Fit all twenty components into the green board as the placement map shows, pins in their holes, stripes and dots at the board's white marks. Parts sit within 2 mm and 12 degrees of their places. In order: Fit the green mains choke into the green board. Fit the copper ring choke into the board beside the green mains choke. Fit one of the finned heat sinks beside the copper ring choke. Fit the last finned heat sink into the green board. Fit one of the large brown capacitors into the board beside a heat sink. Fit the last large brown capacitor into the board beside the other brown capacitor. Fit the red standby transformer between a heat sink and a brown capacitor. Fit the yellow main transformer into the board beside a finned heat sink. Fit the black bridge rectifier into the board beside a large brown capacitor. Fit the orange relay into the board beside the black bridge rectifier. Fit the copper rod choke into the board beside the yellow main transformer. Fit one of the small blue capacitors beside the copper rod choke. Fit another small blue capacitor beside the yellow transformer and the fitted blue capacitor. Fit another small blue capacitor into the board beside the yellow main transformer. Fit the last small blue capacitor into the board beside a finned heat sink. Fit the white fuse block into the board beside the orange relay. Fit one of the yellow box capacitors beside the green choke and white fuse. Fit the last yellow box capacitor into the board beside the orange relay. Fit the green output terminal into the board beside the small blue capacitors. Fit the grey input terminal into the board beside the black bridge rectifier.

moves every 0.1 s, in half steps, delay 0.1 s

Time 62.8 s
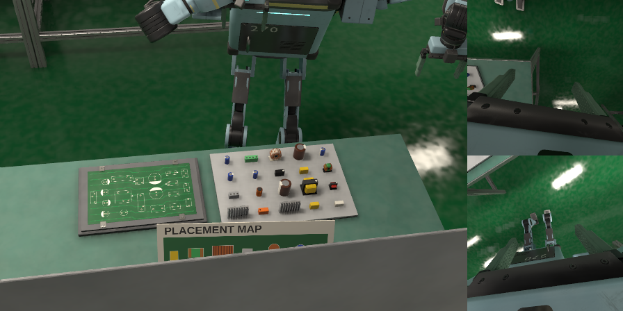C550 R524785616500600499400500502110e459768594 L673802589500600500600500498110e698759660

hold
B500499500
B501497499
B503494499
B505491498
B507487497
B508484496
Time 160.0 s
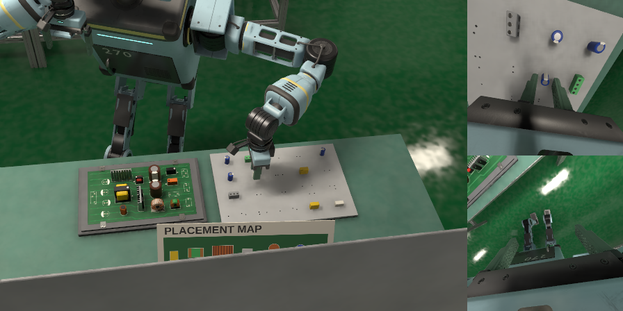C550 R398785580500600499402500519110e331768569 L535851523500600499485501599028e581789586

hold
L500502500
hold
hold
L500500500500500500472
hold
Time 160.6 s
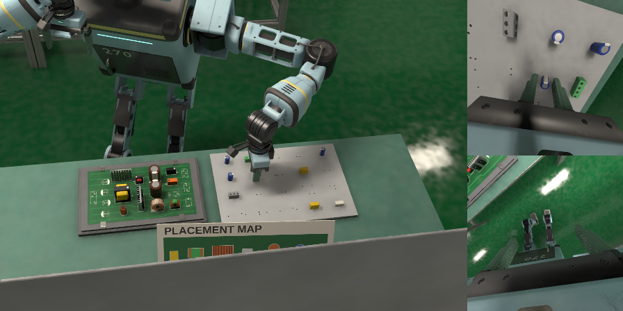C550 R398785580500600499402500519110e331768569 L535852523500600499485501599026e581789586

hold
hold
L500490500
L500472498
L490448495
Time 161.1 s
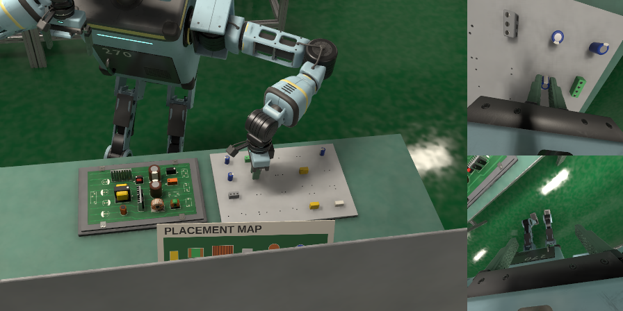C550 R398785580500600499402500519110e331768569 L535850523500600499485501599014e581789586

L469428490
L442424478
L413436468e466504418
L395458460
L382480454
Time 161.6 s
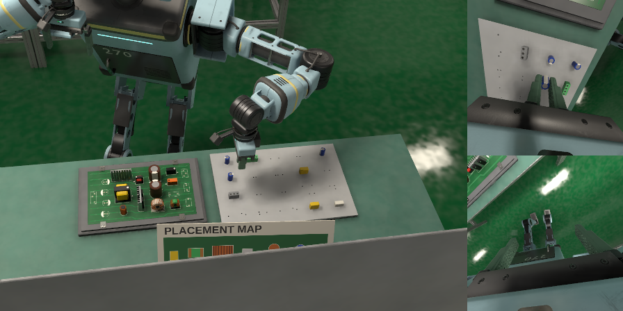C550 R398785580500600499402500519110e331768569 L517832517500600499485501599014e573790570

L381498457
L378502455
L378502455
L381502457
L381500457e399498429
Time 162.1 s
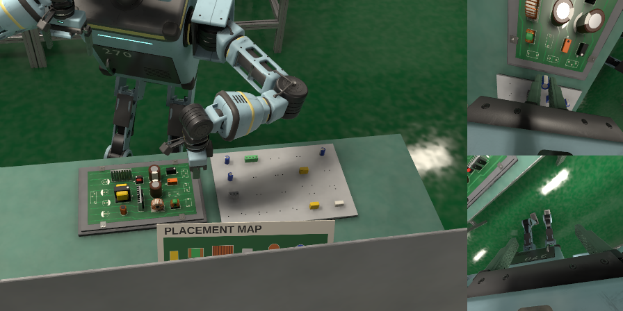C550 R398785580500600499402500519110e331768569 L485832505501600499485501599014e550794544

L378502455
L380500455
L381502457
L380506455
L382516454
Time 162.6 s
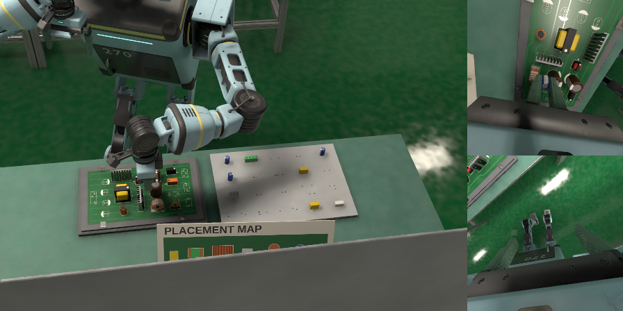C550 R398785580500600499402500519110e331768569 L452832493501600499485501599014e518793530

L389534458
L403554463
L428560471
L457550481
L481530489
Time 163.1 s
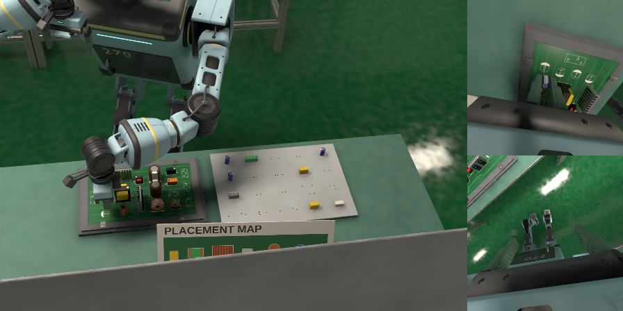C550 R398785580500600499402500519110e331768569 L429844485501600499485502599014e492796529

hold
hold
hold
hold
L500508500
L500516500
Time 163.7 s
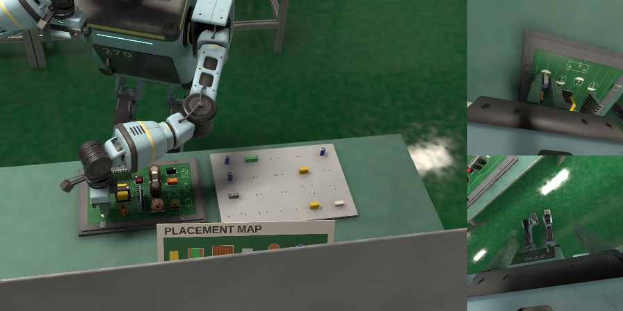C550 R398785580500600499402500519110e331768569 L428845484500600498485502599014e492797529

L500518500
L500512500
L500508500
L500508500
hold
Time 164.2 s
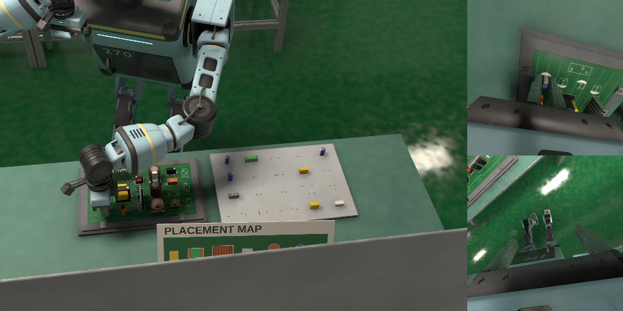C550 R398785580500600499402500519110e331768569 L428849484500600498485502599014e492798530

hold
hold
hold
L500502500500500502514
hold
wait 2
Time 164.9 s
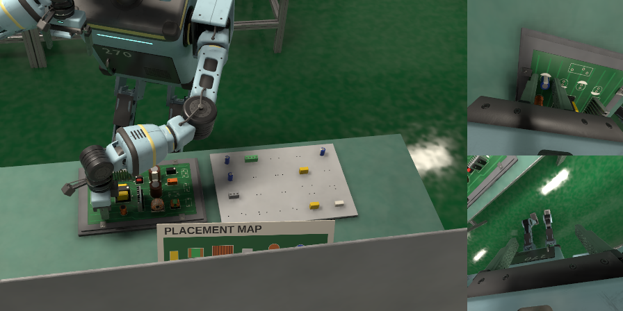C550 R398785580500600499402500519110e331768569 L428850484499600498485502599028e492799530

L500490500
L500472500
L506452502
L519434507
L541438517
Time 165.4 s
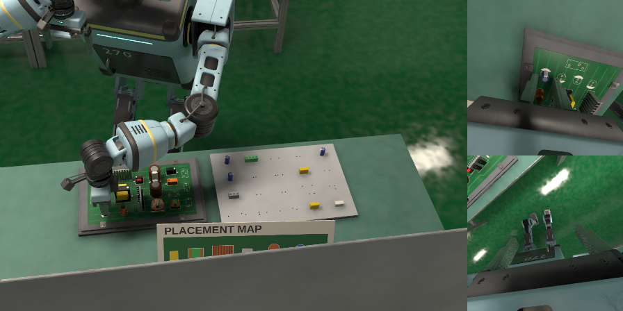C550 R398785580500600499402500519110e331768569 L430840485500600498485502599028e495794529

L568462529
L595486537
L610498544
L616500548
L618498550
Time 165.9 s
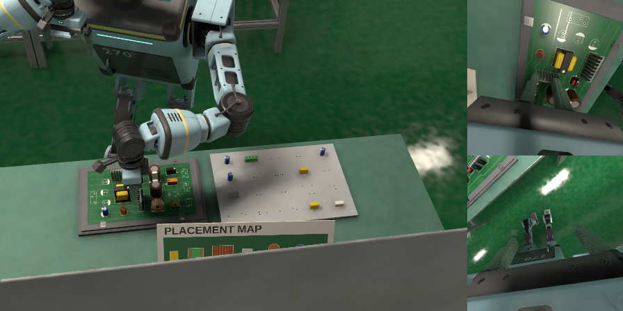C550 R398785580500600499402500519110e331768569 L455835495499600497485502599028e523795532

L618500550
L618500550502500498500
L618500552
L618502550
L618502550
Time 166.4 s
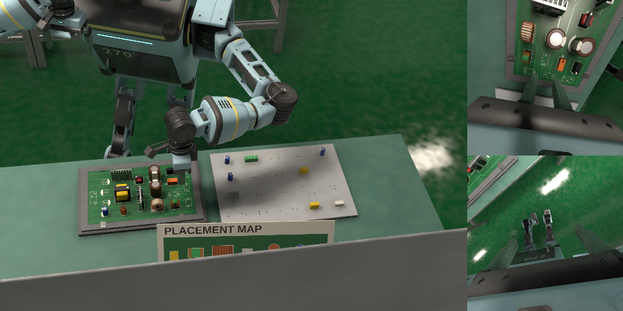C550 R398785580500600499402500519110e331768569 L487835508500600498485502599028e553795547

L620502549
L612514546
L597534541
L572542531
L543538517
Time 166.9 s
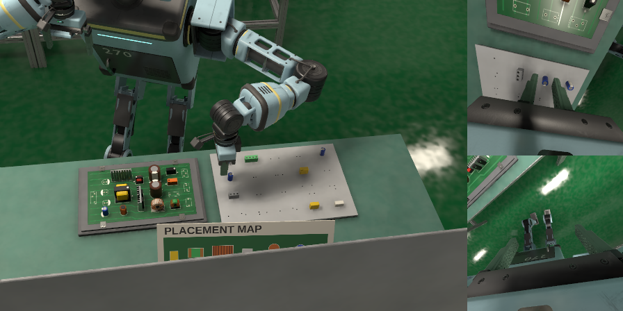C550 R398785580500600499402500519110e331768569 L514841519500600499485501599028e573793570

L521526509
hold
hold
hold
L500512500
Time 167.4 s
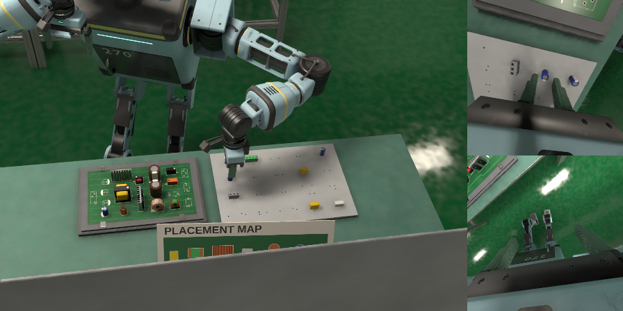C550 R398785580500600499402500519110e331768569 L516844521500600499485501599028e575793572

L500524500
L500530500
L500530498
L500524500
L500516500
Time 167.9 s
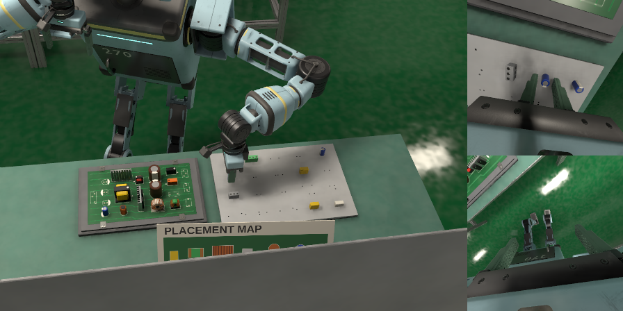C550 R398785580500600499402500519110e331768569 L516851520500600499485501599028e574795572

L500506500
hold
hold
L500500500500500500472
hold
hold
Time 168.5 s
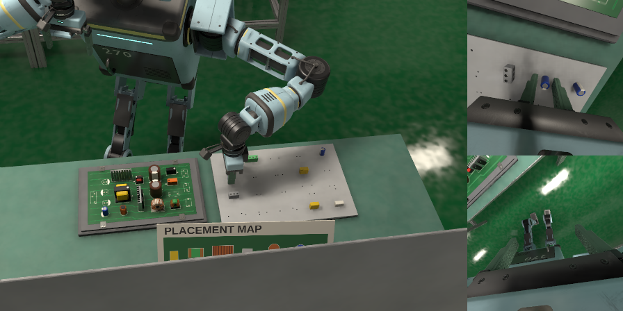C550 R398785580500600499402500519110e331768569 L516852520500600499485501599017e574795572

hold
L500488500e500490498
L498470500
L486446495
L465424491
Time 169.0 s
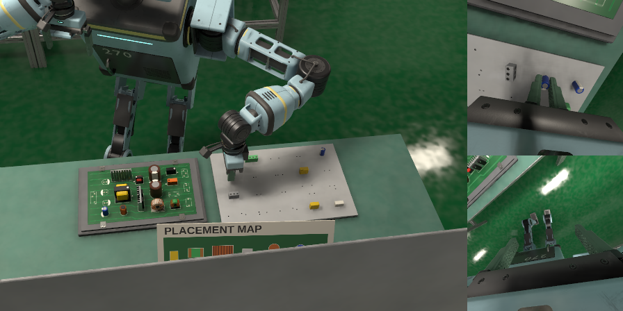C550 R398785580500600499402500519110e331768569 L516848520500600499485501599014e574793571

L436418481
L406428471
L385452464
L377480461e407498405
L373496461
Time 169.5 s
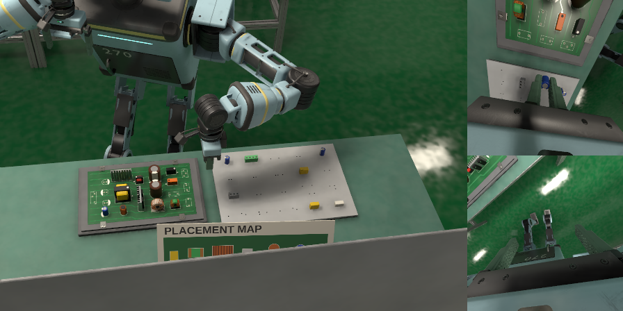C550 R398785580500600499402500519110e331768569 L494830514500600499485501599014e556793549

L371500461
L373502463
L373502461
L375502461
L373502461
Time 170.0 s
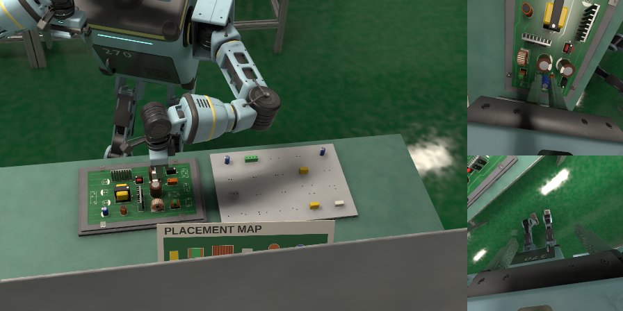C550 R398785580500600499402500519110e331768569 L459830503501600499485501599014e525793532

L377508463
L385520464
L410540471
L438564478
L469568488
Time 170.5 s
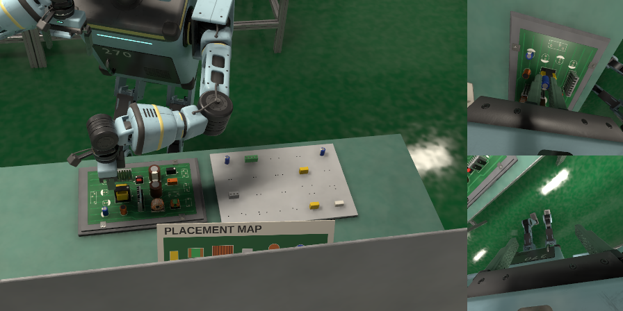C550 R398785580500600499402500519110e331768569 L430836495501600499485501599014e497794529

L490556495
L500532498
hold
hold
hold
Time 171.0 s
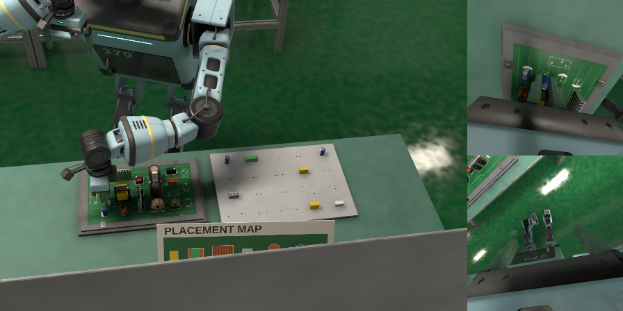C550 R398785580500600499402500519110e331768569 L427845494500600498485502599014e496798529

L500510500
L500516500
L500516500
L500512498
L500510500
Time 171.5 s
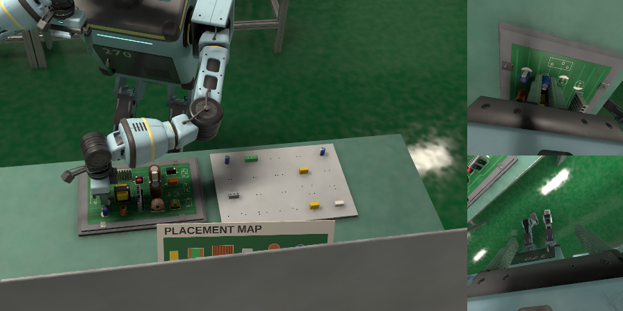C550 R398785580500600499402500519110e331768569 L427849494500600498485502599014e496800529

L500508500
hold
hold
L500502500500500500514
hold
hold
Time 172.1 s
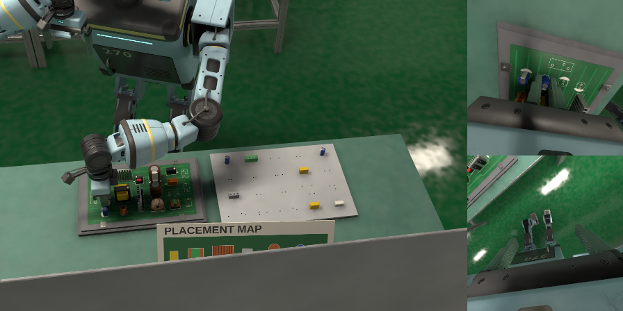C550 R398785580500600499402500519110e331768569 L427850494500600498485502599023e496800529

hold
L500496500
L500480500
L502460500
L508440503
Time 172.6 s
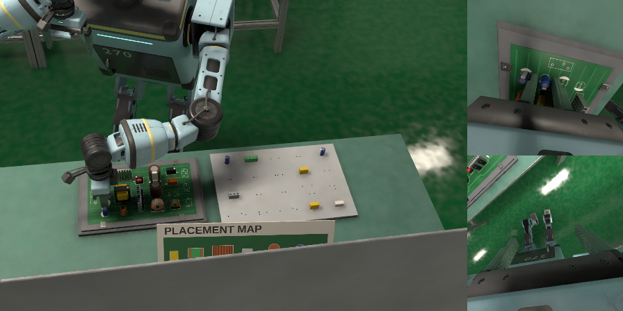C550 R398785580500600499402500519110e331768569 L427847494500600498485502599028e496798529

L521434511
L548450523
L575478537
L600494549
L612498556
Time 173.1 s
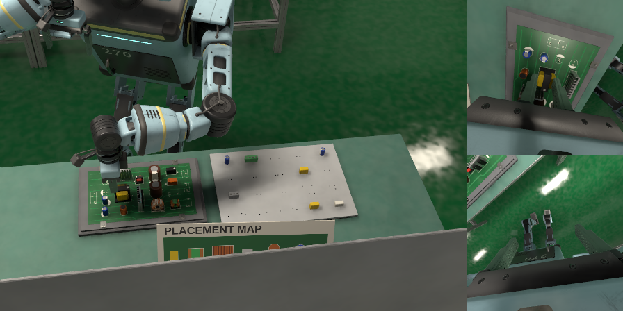C550 R398785580500600499402500519110e331768569 L440835500500600498485502599028e514795530

L617500558
L619500559e623498543
L619500561
L617500560
L617500560
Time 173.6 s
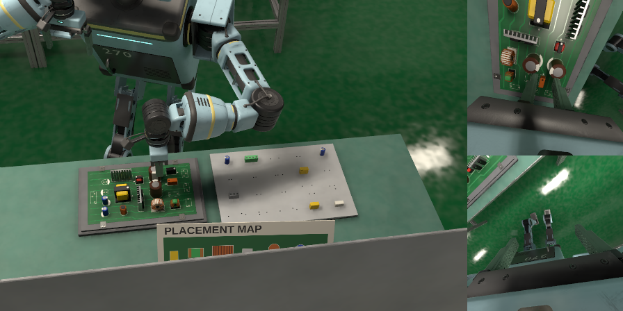C550 R398785580500600499402500519110e331768569 L471835516500600498485502599028e547795542

L619500559
L619502559
L619506559
L608522554
L590540546
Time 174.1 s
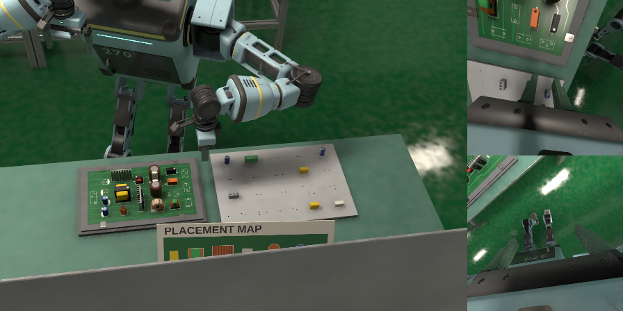C550 R398785580500600499402500519110e331768569 L503836531500600498485502599028e573792570

L558542530
L533534516
L514518505
L504506502
hold
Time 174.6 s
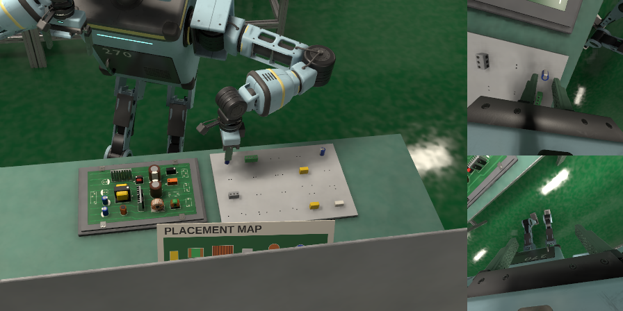C550 R398785580500600499402500519110e331768569 L514844537500600499485501599028e579791580

hold
L500512500
L500524500
L500530500
L500528498
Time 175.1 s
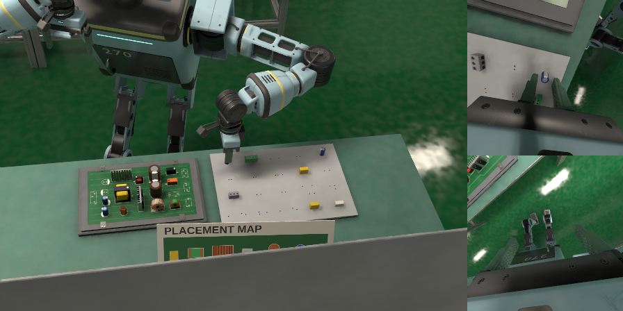C550 R398785580500600499402500519110e331768569 L514849537500600499485501599028e578791580

L500522500
L500514500
L500508500
hold
hold
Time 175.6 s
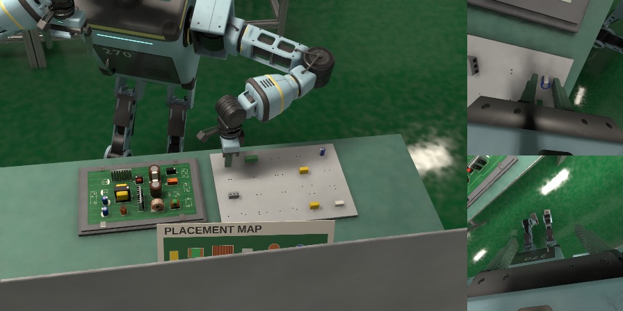C550 R398785580500600499402500519110e331768569 L514852537500600499485501599028e578792580

hold
L500500500500502500472
hold
hold
hold
L498488500
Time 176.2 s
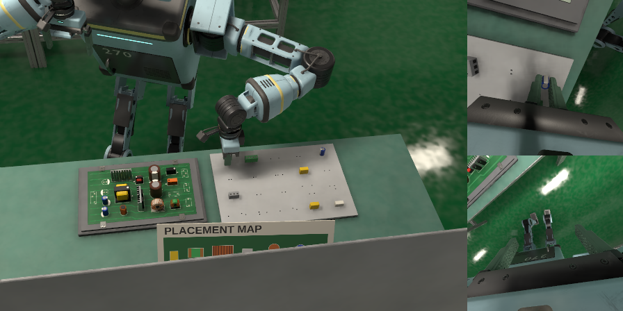C550 R398785580500600499402500519110e331768569 L514852537500600499486501599014e578792580

L498468500
L486446495
L467424486
L436418475e464496424
L405428463
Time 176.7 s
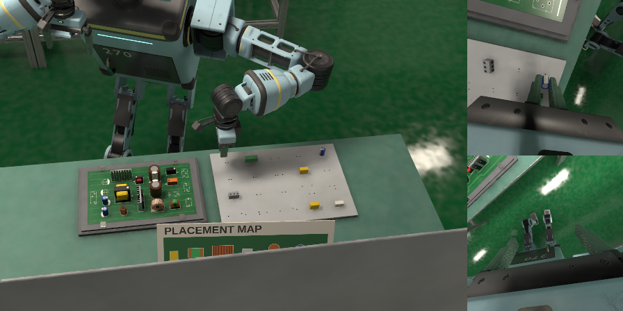C550 R398785580500600499402500519110e331768569 L507837534500600499486501599014e574791572

L386452454
L376480453500498500500
L374496453
L376502453
L374502453e386494426
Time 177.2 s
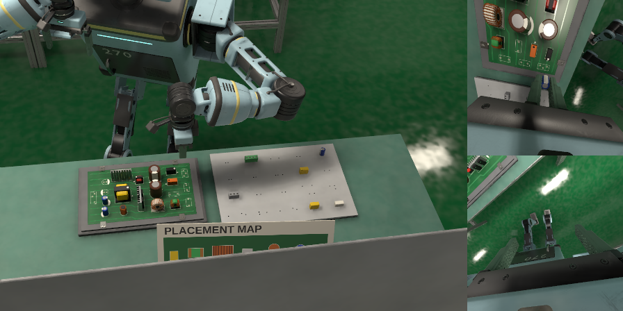C550 R398785580500600499402500519110e331768569 L475830522501600499485501599014e547794542

L372502451e385474438
L376500449e384474450
L376502449e381486461
L382510452
L388518456
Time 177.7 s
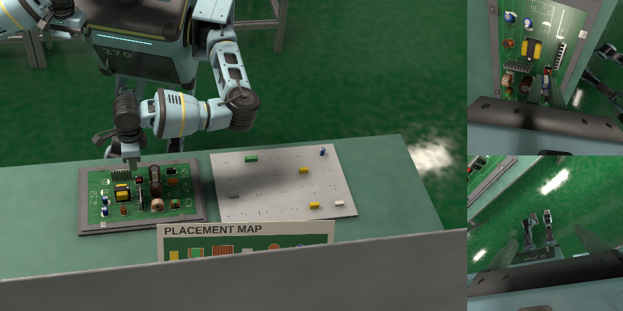C550 R398785580500600499402500519110e331768569 L441831509501600499485501599014e514789529

L409540465
L438564474
L467568484
L489556493
L502532496
